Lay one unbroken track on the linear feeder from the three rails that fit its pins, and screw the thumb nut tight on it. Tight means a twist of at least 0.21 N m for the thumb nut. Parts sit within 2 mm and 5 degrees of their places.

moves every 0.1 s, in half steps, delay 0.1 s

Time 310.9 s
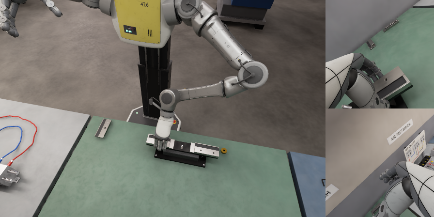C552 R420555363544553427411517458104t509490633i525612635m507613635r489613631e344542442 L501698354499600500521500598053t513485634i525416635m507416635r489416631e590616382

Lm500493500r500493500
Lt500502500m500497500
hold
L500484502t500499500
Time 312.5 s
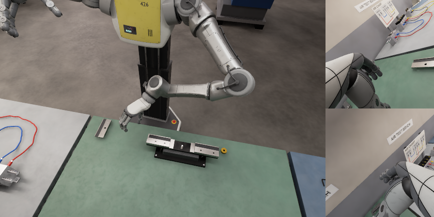C552 R420556363544553427411517458104t509490633i525612635m507613635r489613631e344542442 L460685372480595477583529547066t512490634i525408635m507408635r489407631e572619372

L396526547494556496500e407502464
L396532545492556495500e402502468
L398536543492556495500e396500473
L407538536497552492500e392488475
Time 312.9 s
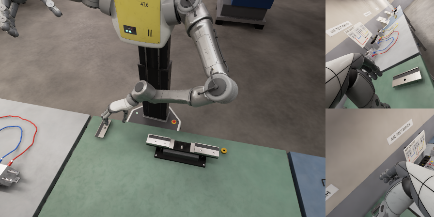C552 R420555363544553427411517458104t509490633i525612635m507613635r489613631e344542442 L438692381475595480596527509066t512490634i525408635m507408635r489407631e552619365

L419540531501546486500e386474476
L438542521503538486500e399472481
L455540512501532488500e420482491
L475526506501520494500e452494498
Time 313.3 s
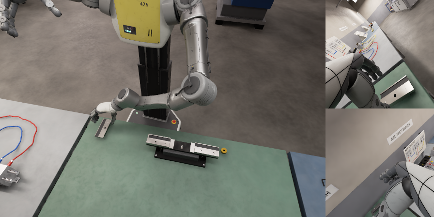C552 R419556363544553427411517458104t509490633i525612635m507613635r489613631e344542442 L425701385480597487597518482066t512490634i525408635m507408635r489407631e532615362

L492508503500508498500e480498500
hold
hold
hold
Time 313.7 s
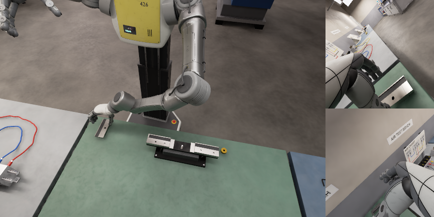C552 R420555363544553427411517458104t509490633i525612635m507613635r489613631e344542442 L424702386480597487596517478066t512490634i525408635m507408635r489407631e529614362

hold
L502500502
L504502502
hold
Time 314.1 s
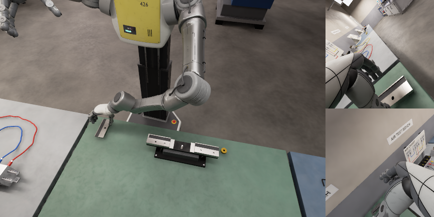C552 R419555363544553427411517458104t509490633i525612635m507613635r489613631e344542442 L424702386480597488596517478066t512490634i525408635m507408635r489407631e530615362

hold
hold
L502498500
L498506500502500496500
L488524497509500485500
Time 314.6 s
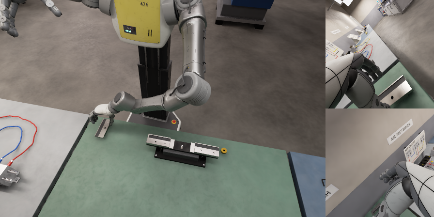C552 R420555363544553427411517458104t509490633i525612635m507613635r489613631e344542442 L424703385480597488596517479066t512490634i525408635m507408635r489407631e529614362

L480540494516500475500
L479544492516500473500
L485542493514500477500
L494536497507500487500
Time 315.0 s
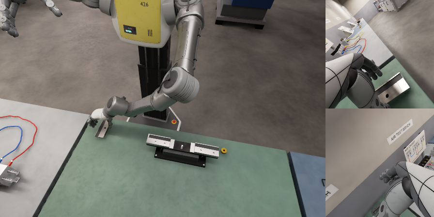C552 R419556363544553427411517458104t509490633i525612635m507613635r489613631e344542442 L421711384496600498598503479066t512490634i525408635m507408635r489407631e512608362

L500526500t500497500i500503500m500503500r500503500
L504516502t501494500i500506500m500506500r500506500
L504506502t501491500i500509500m500509500r500509500
L502502502500500500500t502490500i500510500m500510500r500510500
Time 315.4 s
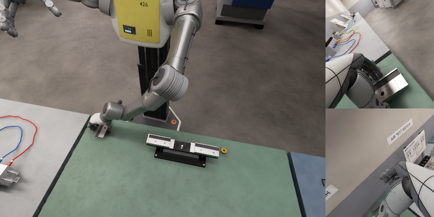C552 R420555363544553427411517458104t509490633i525612635m507613635r489613631e344542442 L420716384500600500598500479058t513486634i525413635m507412635r489412631e510610363

Lt502490500i500511500m500511500r500510500
Lt500502500i500505500m500505500r500505500
Lt501488498i500505499m500502499
Lt503469493i499513497m500505498r500504499
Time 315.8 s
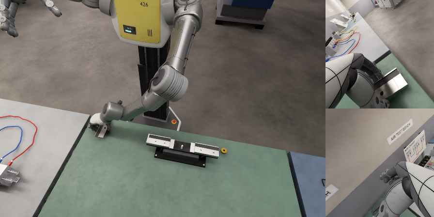C552 R419555363544553427411517458104t509490633i525612635m507613635r489613631e344542442 L420717384500600500598500479047t513484634i525421636m507421636r489421632e509610363

Lt505455485i498521494m499510497r500506499
Lt505457485m499511496r500507498
Lt505456485i498526493m499515496
L502486500t505456485
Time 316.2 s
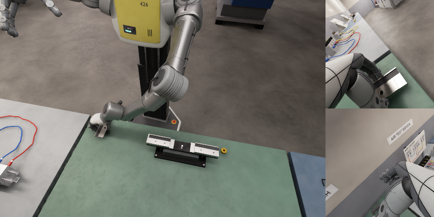C552 R420555363544553427411517458104t509490633i525612635m507613635r489613631e344542442 L420717384500600500598500479044t514480634i524420635m506420635r489420632e509610363

L502454500t505457485i498525493m500514496r500506499
L502438500t504459486i498523493m500512496
L502454502t504462489i498521495m500511497r500505499
Lt503464489i499520495
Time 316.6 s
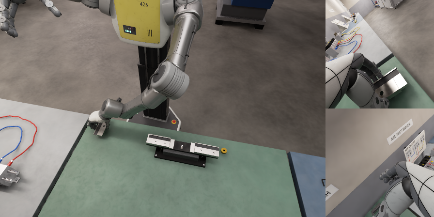C552 R419555363544553427411517458104t509490633i525612635m507613635r489613631e344542442 L420709384500600500598500479044t513481634i524421635m506420635r489420631e510602361

Lt503466490i499519495m500510497
Lt503467491i499518495r500504499
L508484501498502504500t503468491
L522454498491504513500t502468491
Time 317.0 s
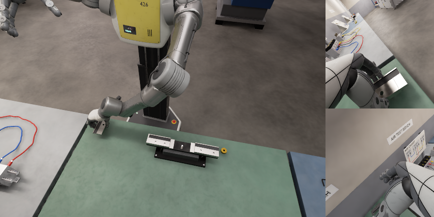C552 R419555363544553427411517458104t509490633i525612635m507613635r489613631e344542442 L420708384500600500598500479044t513481634i525421635m507420635r488420631e510601361

L543430494484508523500t503467491
L567426486478512528500t503465490i498519495
L586432479474516528500t503464489i498520495m500511497r500505499
L596442476476520520500t503463489
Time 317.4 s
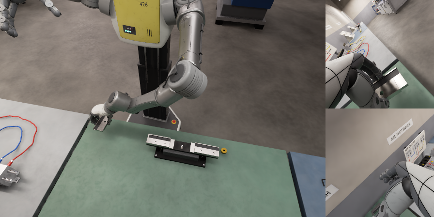C552 R420555363544552427411517458104t509490633i525612635m507613635r489613631e344542442 L429695381484598488595512472044t513481634i525421635m507420635r488420631e535602359

L599452472481522508500t503463489
L599460470486522497500t503464489m499511497
L599464468489524489500t503464489
L601468466491528485500t503464489
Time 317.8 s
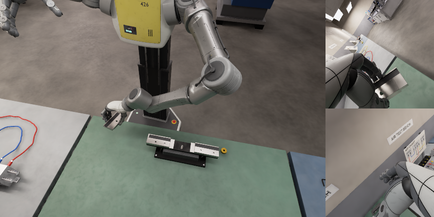C552 R420555363544553427411517458104t509490633i525612635m507613635r489613631e344542442 L449685375476595478589512457044t513481634i525421635m507420635r488420631e555591360

L603472467491530483500t503464489
L607476467490532481500t503464489
L607478467490534481500t503464489e527424516
L607482465490538479500t503464489
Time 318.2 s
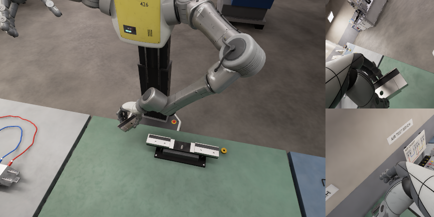C552 R420555363544553427411517458104t509490633i525612635m507613635r489613631e344542442 L470680368481595475578499438044t513481634i524421635m506420635r488420631e564573363

L607486465492540477500t503464489
L605488465492542477500t503464489e515456513
L605494465492544475500t502464489e521480512
L607498465492548473500t502464489e529496513
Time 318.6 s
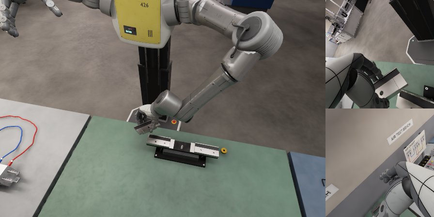C552 R420555363544553427411517458104t509490633i525612635m507613635r489613631e344542442 L491677361486595473556485419044t513481634i524421635m506420635r488420631e570565367

L607504465496550474500t502464489e521514508
L604508463506552472500t502464489e508530499
L597514464518550471500t502464489e493538489
L585522467524548476500t502464489e477544482
